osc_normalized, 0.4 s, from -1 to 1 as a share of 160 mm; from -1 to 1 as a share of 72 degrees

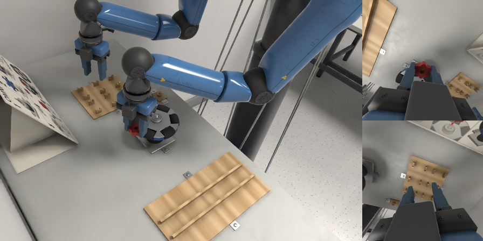R 430 -318 141, 0 0 -100, 50 -86 0, 46. L 459 -36 143, 1 0 -100, 40 -91 0, 37. Base. Camera 795 452 796, -51 -48 -71, -76 64 11

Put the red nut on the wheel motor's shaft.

[0.000, 0.000, 0.000, 0.000, 0.000, 0.000, 0.03, -0.313, -0.106, 0.034, 0.000, -0.002, 0.220, 0.40, 0.000, 0.000, 0.000]
